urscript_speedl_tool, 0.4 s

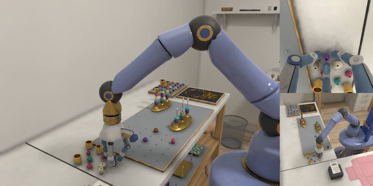R -92 484 674, 0 100 0, -91 0 -41, 23, tips 0 -19 147, 17 10 147, -17 10 146. Base. Camera 1330, 0 33 94, 100 0 0

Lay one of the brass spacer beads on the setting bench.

speedl(in_tool([-0.009, -0.019, -0.104, 0.00, 0.00, 0.00]), a=5)
rq_move(213)
set_thumb([0.000, 0.000, 0.000])
set_index([0.000, 0.000, 0.000])
set_middle([0.000, 0.000, 0.000])
set_base([0.000, 0.000, 0.000])
